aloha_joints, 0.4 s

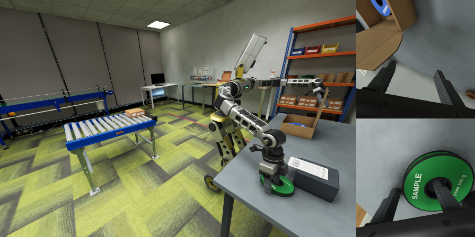R joints 89 67 -111 52 105 -63 -9, 477 -594 816, 17 -3 -99, 16 99 0, 63. L joints 84 62 -82 64 132 -69 -30, 567 349 970, 35 -68 -64, 50 72 -49, 70. Torso joints 357. Base. Camera 516 -1115 1282, -70 62 -36, 68 73 -6
[1.469, 1.088, -1.427, 1.114, 2.306, -1.212, -0.520, 0.63, 1.554, 1.171, -1.929, 0.909, 1.829, -1.106, -0.149, 0.57, 0.357, 0.000, 0.000, 0.000]

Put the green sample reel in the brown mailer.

[1.469, 1.088, -1.427, 1.114, 2.306, -1.213, -0.520, 0.63, 1.553, 1.173, -1.929, 0.910, 1.828, -1.103, -0.147, 0.21, 0.357, 0.000, 0.000, 0.000]
